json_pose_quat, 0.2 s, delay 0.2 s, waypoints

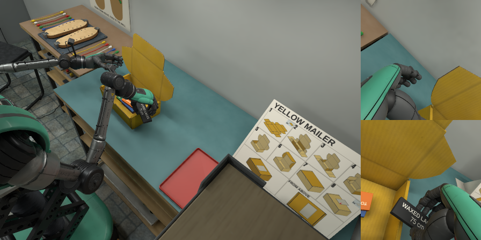R 487 -160 113, 0 -3 -100, 93 -36 1, 31, tips 14 22 124, 21 68 125, 4 68 125, -13 67 122, -27 64 109. L 583 153 110, 38 -92 -10, -91 -40 15, 88, tips 15 5 124, 21 -99 125, 4 -98 126, -13 -99 122, -28 -99 105. Base. Camera 73 -651 826, 52 38 -76, 68 -73 10
{"right": {"position": [0.487, -0.160, 0.113], "rotation": [0.010, 0.826, 0.564, -0.009], "gripper": 0.031, "thumb": [0.014, 0.022, 0.124], "index": [0.021, 0.068, 0.125], "middle": [0.004, 0.068, 0.125], "ring": [-0.013, 0.067, 0.122], "little": [-0.027, 0.064, 0.109]}, "left": {"position": [0.583, 0.153, 0.110], "rotation": [0.414, 0.647, -0.362, 0.528], "gripper": 0.088, "thumb": [0.015, 0.005, 0.124], "index": [0.021, -0.099, 0.125], "middle": [0.004, -0.098, 0.126], "ring": [-0.013, -0.099, 0.122], "little": [-0.028, -0.099, 0.105]}, "base": [0.000, 0.000, 0.000]}

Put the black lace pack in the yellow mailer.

{"right": {"position": [0.509, -0.068, 0.103], "rotation": [0.009, 0.737, 0.676, -0.005], "gripper": 0.017, "thumb": [0.013, 0.035, 0.121], "index": [0.021, 0.062, 0.124], "middle": [0.004, 0.065, 0.124], "ring": [-0.012, 0.064, 0.121]}, "left": {"position": [0.583, 0.152, 0.109], "rotation": [0.413, 0.646, -0.364, 0.529], "thumb": [0.015, 0.004, 0.125], "index": [0.020, -0.099, 0.126], "ring": [-0.013, -0.098, 0.122]}, "base": [0.001, 0.000, 0.000]}
